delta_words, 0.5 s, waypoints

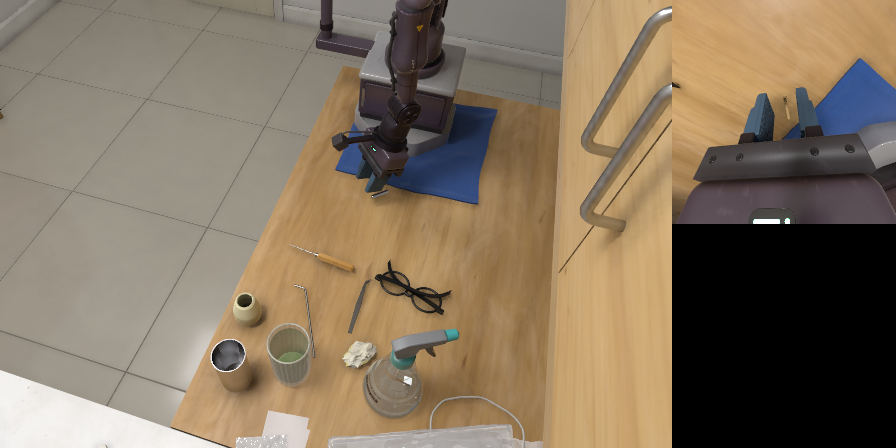R 89 784 692, -27 95 -12, -43 0 90, 30. Camera 845, 2 81 59, 100 -2 0

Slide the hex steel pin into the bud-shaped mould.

R right 2 down 42 tipnear 1 tipleft 1
